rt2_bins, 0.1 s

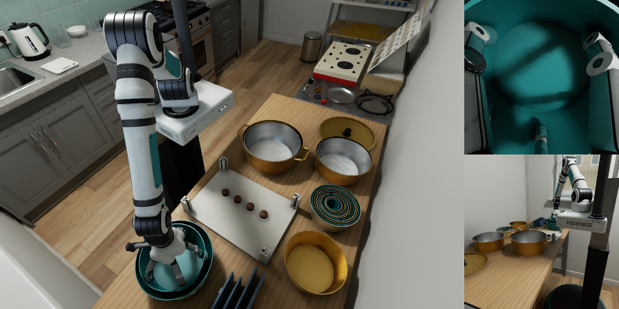R 387 -394 80, 0 0 -100, 16 99 0, 148, tips 0 -87 144, 80 -27 150, 48 64 151, -48 63 152, -78 -27 151. Base. Camera 706 -472 835, -43 52 -74, 79 61 -3

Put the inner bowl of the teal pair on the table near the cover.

0 128 128 138 128 128 128 0 128 128 128 128 128 128 128 128 128 128 128 128 128 128 128 128 128 128
